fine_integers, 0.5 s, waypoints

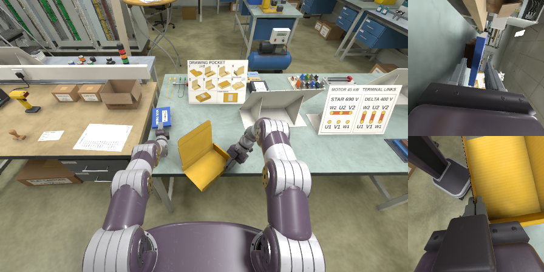R 466 -124 33, -36 48 -80, 76 65 5, 7. L 751 265 41, 97 17 -18, 18 3 98, 42. Base. Head 0 50. Camera 21 0 828, 64 0 -77, 0 -100 0
46610,-12373,3284,-10366,-23201,-4150,674,75103,26543,4118,12415,14793,12295,4200,0,0,0,-17,8730

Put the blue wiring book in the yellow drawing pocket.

46553,-12409,3293,-10460,-23179,-4172,36,76904,26940,4318,12491,14855,12260,21,-7,17,0,-1,8732
